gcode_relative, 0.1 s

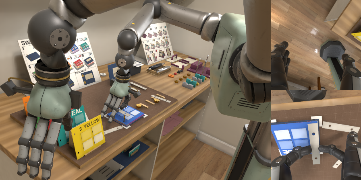R 450 -114 68, -2 -1 -100, 45 89 -2, 14, tips 0 -18 129, 23 84 143, 0 13 131, -23 84 143. L 494 403 269, 0 0 -100, 0 -100 0, 126, tips 0 76 145, 23 -74 147, 0 -74 147, -23 -74 147. Base. Camera 307 787 610, 9 -90 -43, -98 -16 14

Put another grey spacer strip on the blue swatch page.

T1 G91 G1 X0.0 Y0.2 Z-1.8 A0.2 B-0.4 C0.4 S0.0
